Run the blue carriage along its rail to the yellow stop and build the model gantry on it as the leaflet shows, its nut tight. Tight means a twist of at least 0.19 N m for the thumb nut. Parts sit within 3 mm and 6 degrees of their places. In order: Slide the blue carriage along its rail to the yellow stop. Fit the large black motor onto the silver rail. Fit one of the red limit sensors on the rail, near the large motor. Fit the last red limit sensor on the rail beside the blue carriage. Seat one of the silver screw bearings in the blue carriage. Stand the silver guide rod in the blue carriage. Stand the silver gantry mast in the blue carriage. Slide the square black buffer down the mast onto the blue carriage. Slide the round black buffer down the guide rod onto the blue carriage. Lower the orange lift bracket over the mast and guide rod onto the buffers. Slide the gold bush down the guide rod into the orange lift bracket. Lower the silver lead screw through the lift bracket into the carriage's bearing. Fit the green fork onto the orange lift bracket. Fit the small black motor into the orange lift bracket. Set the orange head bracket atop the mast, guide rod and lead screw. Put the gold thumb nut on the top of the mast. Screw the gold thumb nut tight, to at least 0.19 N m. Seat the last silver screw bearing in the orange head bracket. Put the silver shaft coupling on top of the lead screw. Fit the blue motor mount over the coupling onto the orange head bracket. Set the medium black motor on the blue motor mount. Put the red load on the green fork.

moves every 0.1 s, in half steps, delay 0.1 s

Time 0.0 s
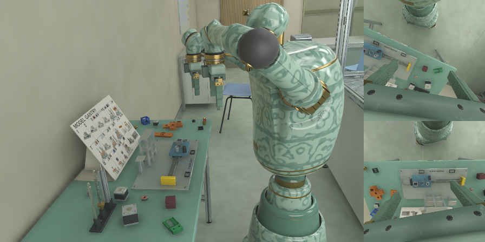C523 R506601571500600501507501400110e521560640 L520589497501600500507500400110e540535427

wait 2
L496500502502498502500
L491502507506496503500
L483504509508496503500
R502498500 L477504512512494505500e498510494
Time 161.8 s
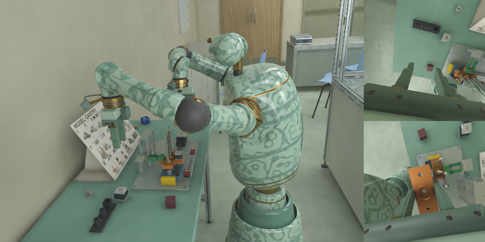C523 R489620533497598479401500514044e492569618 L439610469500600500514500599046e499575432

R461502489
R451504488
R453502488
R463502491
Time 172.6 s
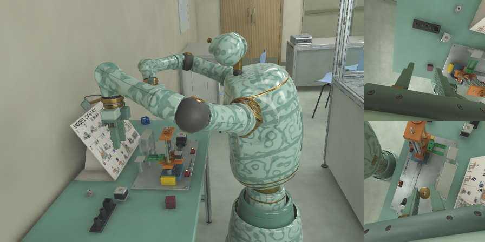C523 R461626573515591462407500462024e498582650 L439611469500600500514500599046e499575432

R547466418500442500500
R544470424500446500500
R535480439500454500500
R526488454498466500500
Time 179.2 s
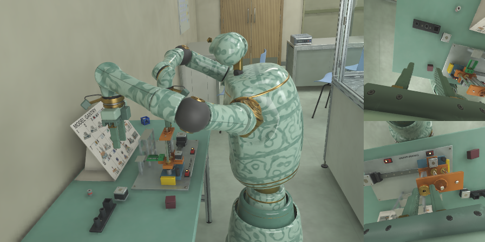C523 R475627539500600500482500402023e492567610 L439610469500600500514500599046e499575432

R500500500498608500500
R500500500498610498500
R500500500498608500500
R500500500498610500500
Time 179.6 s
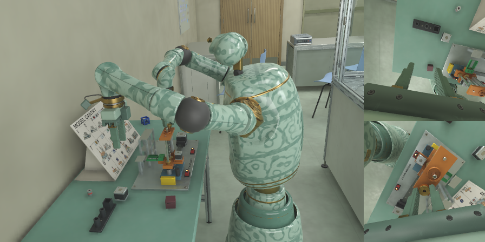C523 R475627539500600500415500447023e492567610 L439610469500600500514500599046e499575432

R500500500498610500500
R500500500500608500500
R500500500500608500500
R500500500498608500500
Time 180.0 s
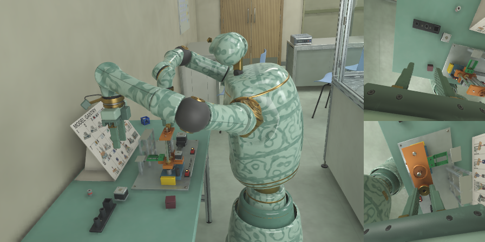C523 R475627539500600500404500527023e492568610 L439610469500600500514500599046e499575432

R500500500498610500500
R500500500498608498500
R500500500498608498500
R500500500498610498500
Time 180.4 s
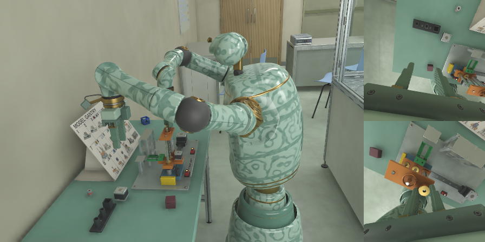C523 R475627539500600500456500590023e492568610 L439610469500600500514500599046e499575432

R500500500500610500500
R500500500500610500500
R500500500498610500500
R500500500498608500500
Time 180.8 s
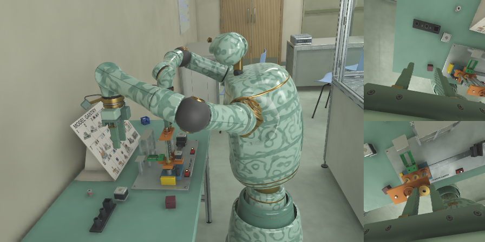C523 R475627539500600500538500593023e491569610 L439610469500600500514500599046e499575432

R500500500498608500500
R500500500498608500500
R500500500498608500500
R500500500498608500500
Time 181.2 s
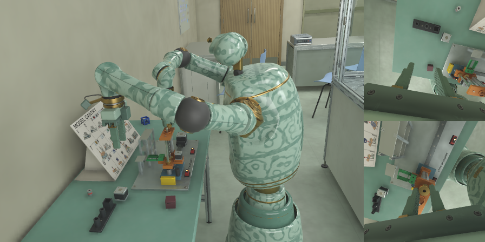C523 R475627539500600500594500535023e491570610 L439610469500600500514500599046e499575432

R500500502498606500500
R500500502500596500500
R500500500500578500510
R500500500500544500508
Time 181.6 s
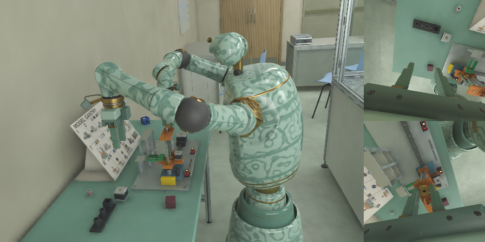C523 R475627539500600500595500468023e490571611 L439610469500600500514500599046e499575432

R500500502500514500500
hold
R502500500500492500500
R502500500500452500500
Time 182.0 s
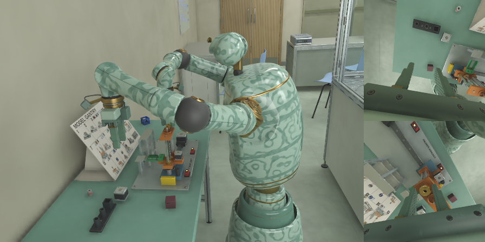C523 R475627539500600500586500450031e490571611 L439610469500600500514500599046e499575432

R502498500500410500500
R502498500500394500500
R502498500500390502500
R502500500500390502500
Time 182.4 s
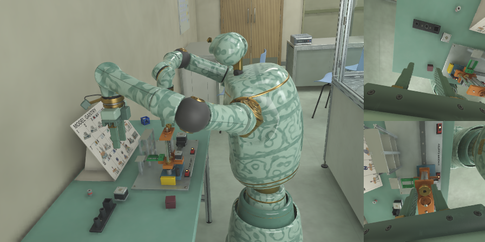C523 R475627539500600500599500513031e490570611 L439610469500600500514500599046e499575432

R500500500500390502500
R500498500500392500500
R502498500502390500500
R502498500502390502500
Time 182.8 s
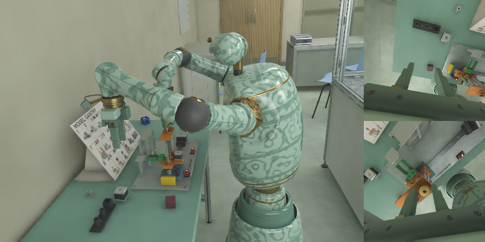C523 R475627539500600500556500583031e491569611 L439610469500600500514500599046e499575432

R500498500500390502500
R502500502500390500500
R502500502500392500500
R502498500500390502500
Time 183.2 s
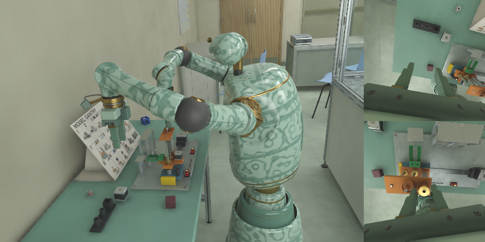C523 R475627539500600500475500597031e492568610 L439610469500600500514500599046e499575432

R500498500500390502500
R500500500500390500500
R500500500500390500500
R502498500500390502500
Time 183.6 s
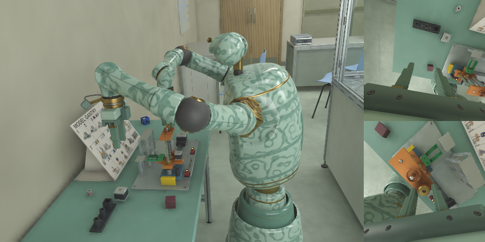C523 R475628539500600500411500546031e492567610 L439610469500600500514500599046e499575432

R502498500500390502500
R502498500500390500500
R500500500500392500500
R500500500500390502500
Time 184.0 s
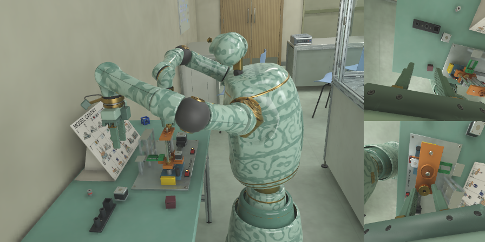C523 R475627539500600500407500464031e492567610 L439610469500600500514500599046e499575432

R502498500502390502500
R502498500502392502500
R502500500500394500500
R500500502500404500500
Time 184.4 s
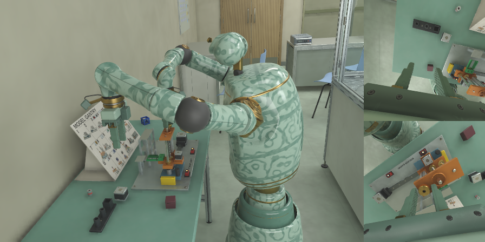C523 R475627539500600500465500406031e493566610 L439610469500600500514500599046e499575432

R500498502500422500481
R502498500500454500500
hold
hold
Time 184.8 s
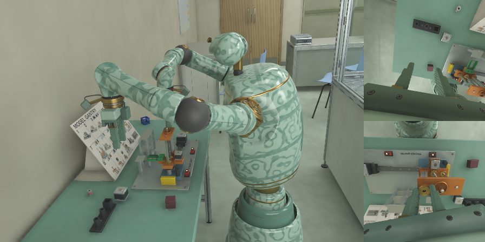C523 R475627539500600500511500401024e492566610 L439611469500600500514500599046e499575432

hold
hold
R502498500500546500500
R502498500500594500500
R502498500500608500500
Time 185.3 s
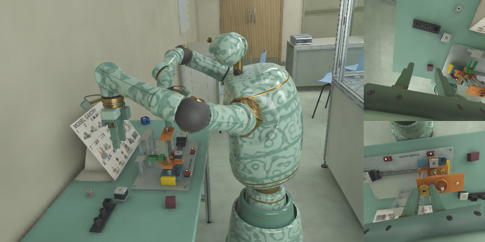C523 R475627539500600500497500400024e492566610 L439611469500600500514500599046e499575432

R502498500500608498500
R502498500498610498500
R502498500498610500500
R502498500500610500500
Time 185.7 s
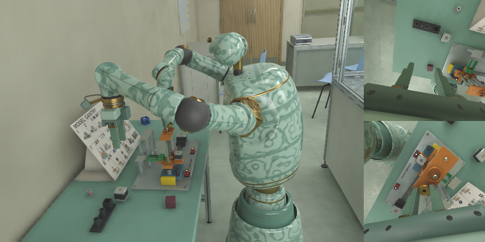C523 R475627540500600500417500444023e492567610 L439610469500600500514500599046e499575432

R502498500500610500500
R502498500498610500500
R500498498498610500500e496508500
R500498498498610500500
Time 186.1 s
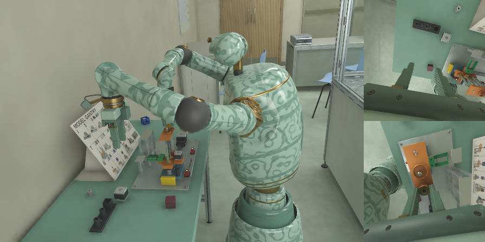C523 R475628540500600500403500525023e492567610 L439610469500600500514500599046e499575432

R500498498498610500500
R500498498498610498500
R500500500498610498500
R500500500498610500500
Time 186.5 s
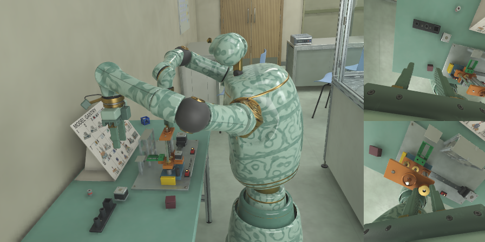C523 R475628539500600500454500589023e492568610 L439610469500600500514500599046e499575432

R500500500500610500500
R498500500498610498500
R498500500498612500500
R498500500498610500500
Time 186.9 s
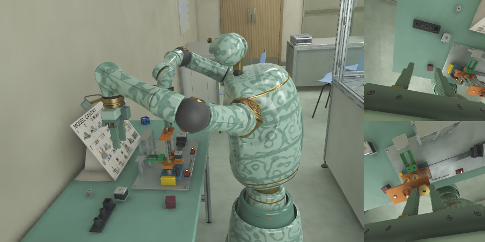C523 R475628539500600500526500597023e491568610 L439610469500600500514500599046e499575432

R500500500498608500500
R500500502498608500500
R500500502500610500500
R500500502500610500500
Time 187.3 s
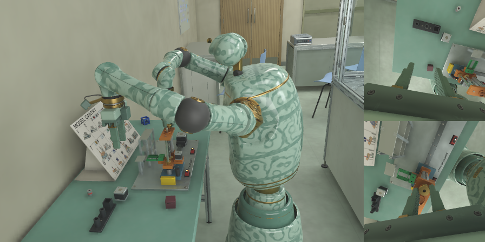C523 R475628539500600500593500536023e491569610 L439611469500600500514500599046e499575432

R500500502500608500500
R500500502500596500500e494512500
R500500502500578500510
R500500502500546500508
